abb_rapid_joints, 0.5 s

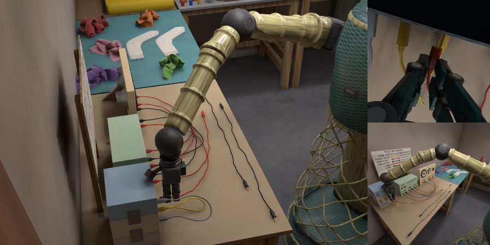R joints 113 5 27 59 -32 -61 49, 973 -103 106, 1 -1 -100, -44 -90 0, 13. Torso joints 622. Base. Camera 1555 804 1193, -47 -66 -59, -80 60 -3
MoveAbsJ [113.0,5.1,27.0,58.5,-31.9,-60.6,49.1], vmax, fine, tool0;
g_MoveTo 12.8;
Set_torso [621.6];
Set_base [0.0,0.0,0.0];

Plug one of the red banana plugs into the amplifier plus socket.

MoveAbsJ [115.4,3.6,23.8,62.7,-34.9,-53.3,53.2], vmax, fine, tool0;
g_MoveTo 0.0;
